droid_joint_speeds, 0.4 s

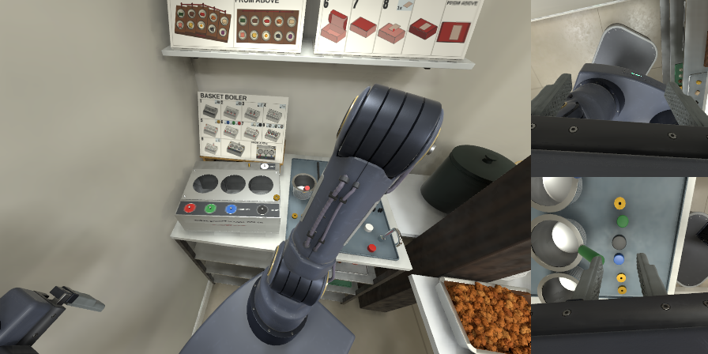R joints 66 -2 -12 109 -13 51 69, 100 -565 217, -9 -8 -99, -65 76 0, 39. L joints -42 -12 -4 113 -16 91 60, 250 157 381, 0 0 -100, 34 -94 0, 110. Torso joints 593. Base. Head -47 48. Camera 24 -58 765, 46 -49 -74, -73 -68 0

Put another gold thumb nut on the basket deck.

[0.18, 0.49, -0.18, 0.01, 0.17, -0.59, -0.35, 0.64, 0.00, 0.00, 0.00, 0.00, 0.00, 0.00, 0.00, 0.00, 0.000, 0.000, 0.000, 0.000, 0.00, 0.00]
